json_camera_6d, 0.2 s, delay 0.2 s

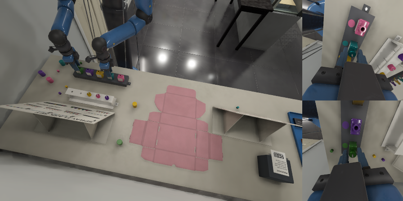R -481 -220 897, -5 43 90, 10 90 -43, 31. L -269 -180 892, -6 43 90, -2 90 -43, 31. Base. Camera 827, 6 -44 -90
{"right": {"position": [-0.481, -0.220, 0.897], "rotation": [0.993, -0.070, 0.093, 0.103, 0.898, -0.427], "gripper": 0.031}, "left": {"position": [-0.269, -0.180, 0.892], "rotation": [0.998, 0.040, 0.043, -0.018, 0.900, -0.435], "gripper": 0.031}, "base": [0.000, 0.000, 0.000]}

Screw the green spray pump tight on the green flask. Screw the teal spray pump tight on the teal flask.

{"right": {"position": [-0.481, -0.220, 0.898], "rotation": [0.767, -0.558, 0.317, 0.639, 0.709, -0.298], "gripper": 0.012}, "left": {"position": [-0.269, -0.180, 0.892], "rotation": [0.838, -0.467, 0.283, 0.543, 0.769, -0.338], "gripper": 0.012}, "base": [0.000, 0.000, 0.000]}
